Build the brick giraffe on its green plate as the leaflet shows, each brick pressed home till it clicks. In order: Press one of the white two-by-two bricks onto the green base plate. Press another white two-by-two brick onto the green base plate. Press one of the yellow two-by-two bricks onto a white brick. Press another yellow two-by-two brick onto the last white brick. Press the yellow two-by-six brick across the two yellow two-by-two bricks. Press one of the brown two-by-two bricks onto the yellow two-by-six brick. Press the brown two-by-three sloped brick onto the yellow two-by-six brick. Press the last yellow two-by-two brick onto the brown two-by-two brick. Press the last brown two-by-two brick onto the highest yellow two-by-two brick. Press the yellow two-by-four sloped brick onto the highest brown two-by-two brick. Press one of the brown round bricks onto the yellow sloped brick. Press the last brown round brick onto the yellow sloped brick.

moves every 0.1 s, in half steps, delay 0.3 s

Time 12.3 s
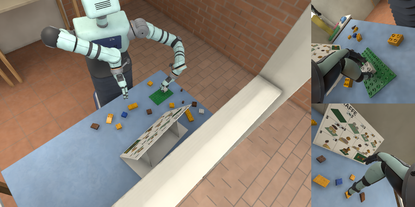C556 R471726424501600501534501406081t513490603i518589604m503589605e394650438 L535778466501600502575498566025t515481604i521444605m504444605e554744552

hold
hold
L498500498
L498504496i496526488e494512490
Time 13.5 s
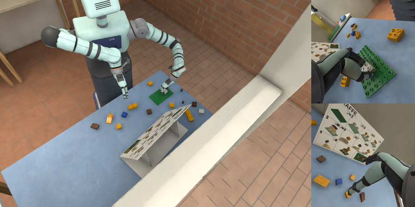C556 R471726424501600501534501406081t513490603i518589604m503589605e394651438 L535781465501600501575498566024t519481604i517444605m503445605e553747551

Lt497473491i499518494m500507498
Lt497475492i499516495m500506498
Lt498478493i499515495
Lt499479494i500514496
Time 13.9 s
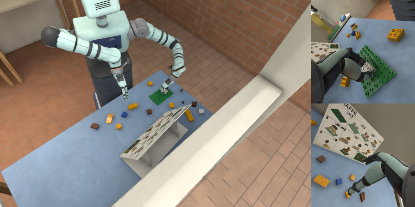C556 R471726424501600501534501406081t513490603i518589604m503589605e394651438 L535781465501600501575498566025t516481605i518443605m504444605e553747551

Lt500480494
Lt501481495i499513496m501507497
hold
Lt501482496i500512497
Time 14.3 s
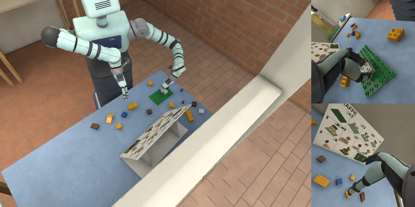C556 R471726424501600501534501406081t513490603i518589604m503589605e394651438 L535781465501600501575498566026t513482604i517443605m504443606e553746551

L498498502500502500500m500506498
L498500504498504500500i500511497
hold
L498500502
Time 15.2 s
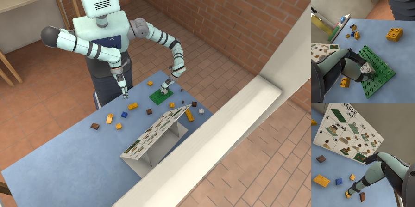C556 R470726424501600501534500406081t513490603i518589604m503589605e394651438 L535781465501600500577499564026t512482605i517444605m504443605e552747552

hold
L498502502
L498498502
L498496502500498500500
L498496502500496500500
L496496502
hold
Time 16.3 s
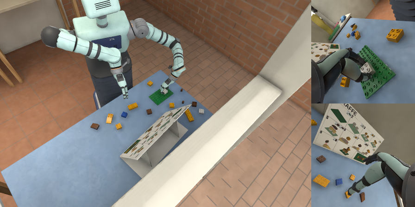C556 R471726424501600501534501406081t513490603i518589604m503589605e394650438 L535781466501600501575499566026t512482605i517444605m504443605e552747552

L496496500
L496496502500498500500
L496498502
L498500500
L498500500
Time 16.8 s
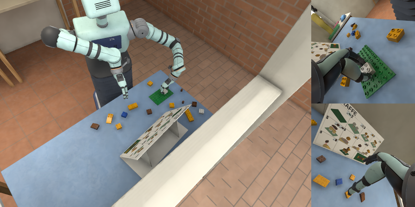C556 R471726424501600501534501406081t513490603i518589604m503589605e394650438 L535781465502600501575498566026t513482604i517443605m504443605e552747552

L498500502
hold
L498500500
hold
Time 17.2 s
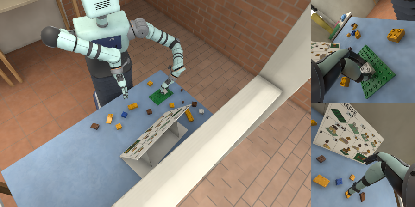C556 R471726424501600501534500406081t513490603i518589604m503589605e394650438 L535781465501600501574498567026t513482604i517443605m504443605e552747552

hold
L498502502
L498504502
L498504500
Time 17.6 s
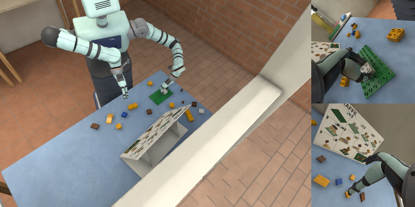C556 R471726424501600501534500406081t513490603i518589604m503589605e394651438 L535781465501600501574498567026t513482604i517444605m504443605e552747552

L498506500
L498508502
L500508502
L500508500
hold
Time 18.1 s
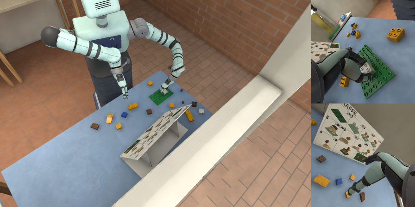C556 R470726424501600501534500406081t513490603i518589604m503589605e395651438 L535782465502600501574498567026t513483604i517444605m504444605e552747552

L498504502
hold
hold
L498506502
L498508502
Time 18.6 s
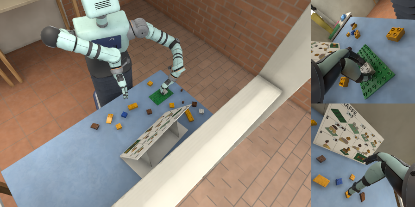C556 R471726424501600501534501406081t513490603i518589604m503589605e395651438 L535782465501600501574498567026t513483604i517444605m504443605e552747552

L498510502
hold
L498510502
hold
hold
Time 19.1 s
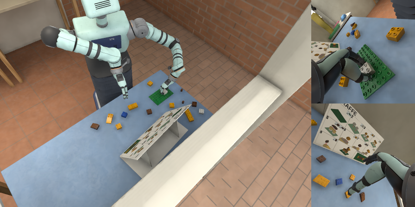C556 R470726424501600501534500406081t513490603i518589604m503589605e395651438 L535783465502600501574498567026t513483604i517444605m504444605e552748552

L500506502
L500502500
L500498502
L498496502
L498494502
L498492502
hold
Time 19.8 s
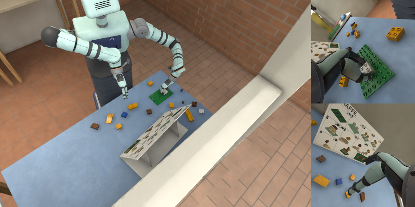C556 R471726424501600501534501406081t513490603i518589604m503589605e395651438 L535782465501600501574498567026t513483604i517444605m504443605e552747552

hold
hold
L498500500
L498502500
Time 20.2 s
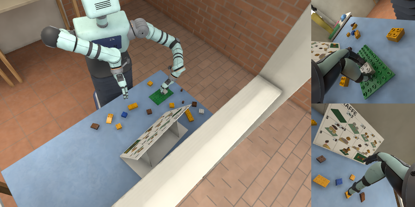C556 R471726424501600501534500406081t513490603i518589604m503589605e394650438 L535782466502600501574498567027t513483604i517444605m504443605e552747552

L498500502
hold
hold
Lt501486497i500508498m500504499
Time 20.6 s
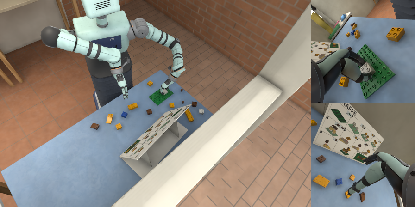C556 R471726424501600501534501406081t513490603i518589604m503589605e394650438 L535782465501600501574498567027t513483604i517444605m504443605e552747552

Lt500495500i500503500m500501500
Lt500501500i500499500m500499500
Lt500501500i500499500m500499500
Lt500502500i500498500m500498500
Lt500502500i500498500m500498500
Lt500505500i500493500m500493500
Lt500510500i500488500m500488500
Lt500510500i500487500m500487500
Lt500506500
hold
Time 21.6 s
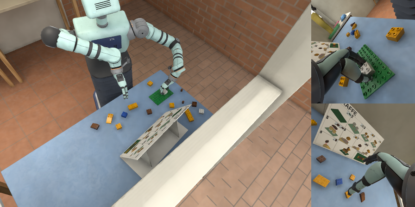C556 R471726424501600501534501406081t513490603i518589604m503589605e394651438 L535782466501600501574498567037t513487604i517437606m504437606e552747552

hold
hold
hold
hold
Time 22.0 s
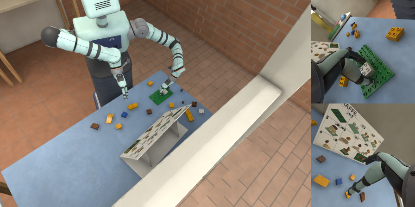C556 R471726424501600501534501406081t513490603i518589604m503589605e394650438 L535782466501600501574498567056t513495604i517426606m504426605e552747552

L498492500
L498482500
L498470502e506492494
L498460500
L506452494500496500500
L518452489500494500500
L539464476500488500500
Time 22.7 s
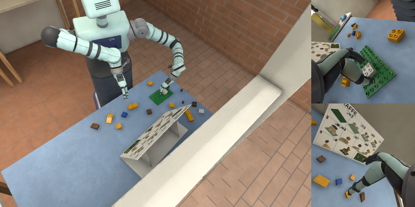C556 R471726424501600501534501406081t513490603i518589604m503589605e394651438 L535778465502600501574498567056t513495604i517426606m504426605e554745552

L558478464500482500500
L568486459500478500500
L570490457500478500500
L570490459498478500500e502502458
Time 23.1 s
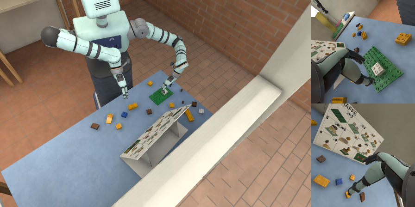C556 R471726424501600501534500406081t513490603i518589604m503589605e394651438 L542770461501600501569498572056t513495604i517426606m504426605e557739547

L570490459498476498500
L570490459500476498500
L568492457500476498500
L568494455498476498500
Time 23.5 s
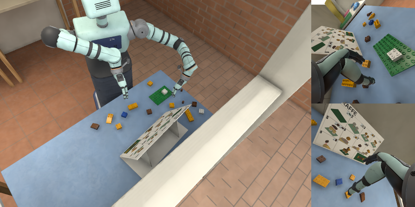C556 R471726424501600501534501406081t513490603i518589604m503589605e394650438 L558768452500600501556499583056t513495604i517426606m504426605e558738539

L570494455498476498500
L570492455500476498500
L570492455500476498500
L572490455498476496500
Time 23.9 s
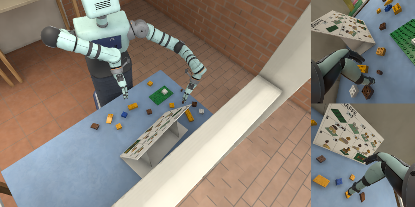C556 R471726424501600501534500406081t513490603i518589604m503589605e394650438 L574767442499600502541499591056t513495604i517426606m504426605e558736528

L570494457498478496500
L556504464500482496500
L539516476500486496500
L521526487500492496500
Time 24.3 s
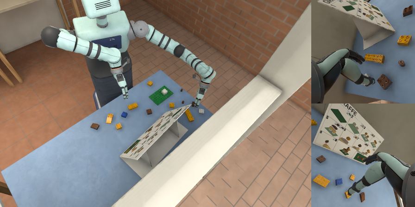C556 R471726424501600501534500406081t513490603i518589604m503589605e394650438 L591766432499600502524499597056t513495605i517426606m504426605e557730512

L506530494500496496500
L500524498
L496514502
hold
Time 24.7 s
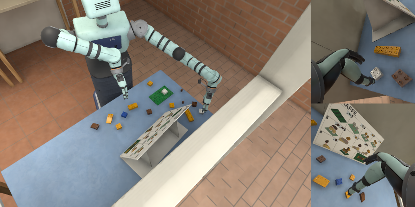C556 R471726424501600501534500406081t513490603i518589604m503589605e394650438 L599771427499600502516498599056t513495605i517426606m504426605e554727502

hold
hold
L496496502
hold
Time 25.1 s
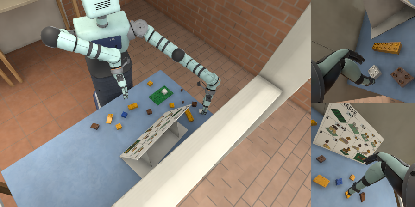C556 R471726424501600501534501406081t513490603i518589604m503589605e394650438 L599774427500600502516498599056t513495605i517426606m504426605e553728502

L496498504
L496502506
L496508506
L494514506
L494518506
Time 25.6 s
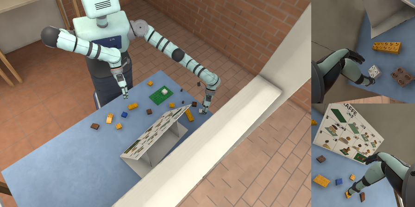C556 R471726424501600501534501406081t513490603i518589604m503589605e394650438 L599775427500600502516498599056t513495604i517426606m504426605e553728502

L496520506
L496520504
L494516502
L494510502
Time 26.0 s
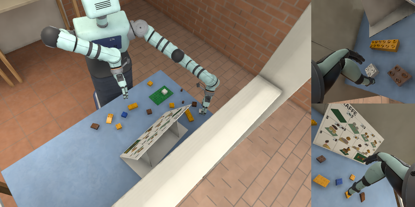C556 R471726424501600501534501406081t513490603i518589604m503589605e394650438 L599779427500600502516498599056t513495605i517426606m504426605e552730502

L496504504
hold
hold
hold
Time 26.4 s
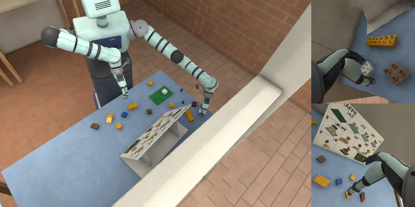C556 R471726424501600501534501406081t513490603i518589604m503589605e394650438 L599784427500600502516498599056t513495604i517426606m504426605e551730500

hold
hold
L494494504
L492494504
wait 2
L496494504
